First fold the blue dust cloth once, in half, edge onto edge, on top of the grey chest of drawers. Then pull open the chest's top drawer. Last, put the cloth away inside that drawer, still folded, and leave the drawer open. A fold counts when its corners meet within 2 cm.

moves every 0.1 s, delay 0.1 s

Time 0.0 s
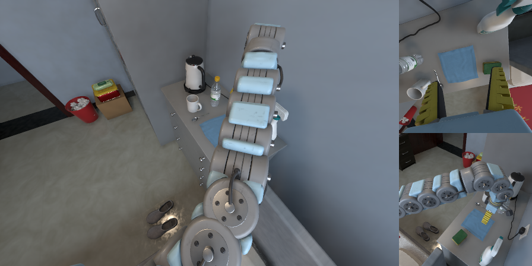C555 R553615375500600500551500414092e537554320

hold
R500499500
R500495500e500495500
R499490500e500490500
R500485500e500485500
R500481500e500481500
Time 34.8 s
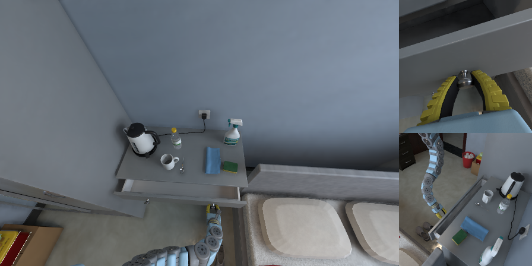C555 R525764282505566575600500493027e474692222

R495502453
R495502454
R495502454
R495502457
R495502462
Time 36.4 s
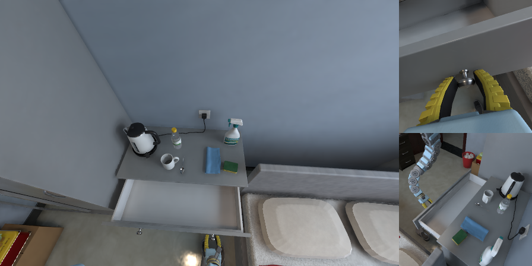C555 R522765243505567574600500493047e471690197

R499497499
R499492496
R501483493499500500507
R504470490498499500500
R509461492
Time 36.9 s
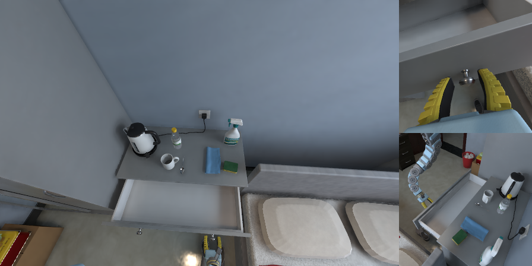C555 R522760241505568574600500493060e469688195

R518457500
R523458512501500500500
R522463526500500500500
R517471538500500501495
R511482546499500501500
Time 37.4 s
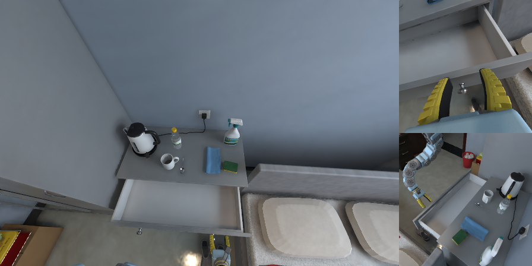C555 R530738245505570571600500493061e471682196

R508488549498500500495
R505491548499500500500
R504492546499500500497
R504493545498500500500
R504492546498500499497
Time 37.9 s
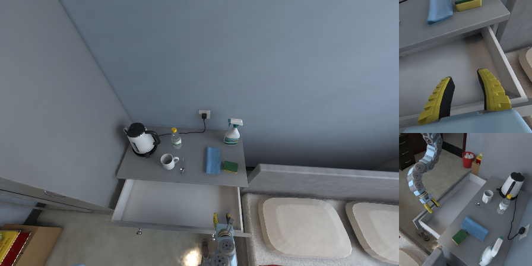C555 R535731271504573568600501494052e477682210

R504492547498500499500
R503492549498501500500e510497534
R501492550495501500500e506492546
R498492550492501500500e505489550
R497492549489501500500e509488549
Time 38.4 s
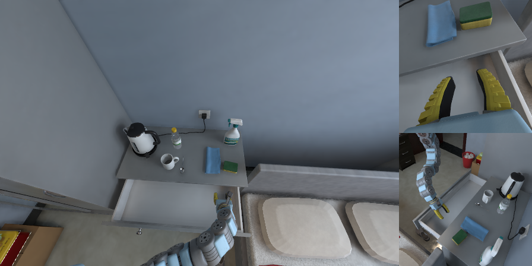C555 R536728297503578563600501493050e483681229

R495494546486501501497e511486550
R493494546484501501500e508481559
R490494545483501502500e501474567
R490494543484501502500e499469567
R491494541485501501500e502469560
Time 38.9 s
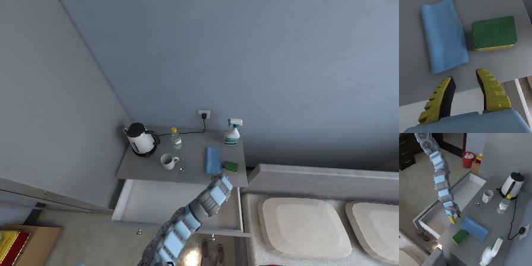C555 R533725323503592540600501491048e487671261

R492493538486501501500e510473551
R492494533487501501500
R494495528489501501500
R494497526490501502500
R496498525491500502500
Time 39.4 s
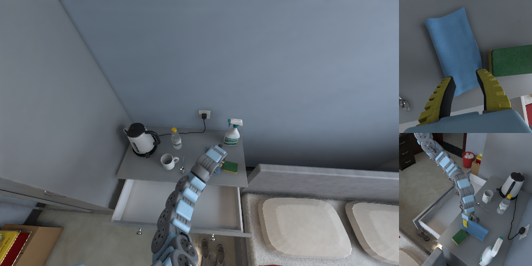C555 R528722343502599515599500489048e493657288

R497504523492500501500
R496512519493501501500
R498515511496501502500
R500515503e509507503
R500511498
